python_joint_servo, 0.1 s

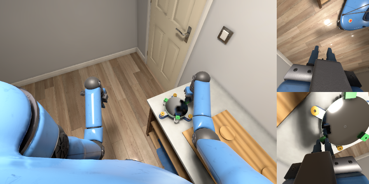R joints -6 32 66 0 -98 168, 619 -157 97, 0 0 -100, -31 95 0, 16. L joints 25 3 108 2 -109 -108, 420 363 98, 4 -2 -100, -99 -10 -4, 30. Torso joints 798. Base. Camera 98 22 852, 53 17 -83, 31 -95 0
right.servo_j([-0.109, 0.555, 1.154, -0.002, -1.709, 2.933])
right.gripper.move(0.016)
left.servo_j([0.429, 0.047, 1.891, 0.033, -1.907, -1.888])
left.gripper.move(0.030)
torso.move(0.798)
base.move(0.000, 0.000, 0.000)

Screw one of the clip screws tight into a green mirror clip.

right.servo_j([-0.109, 0.556, 1.158, -0.002, -1.713, 2.531])
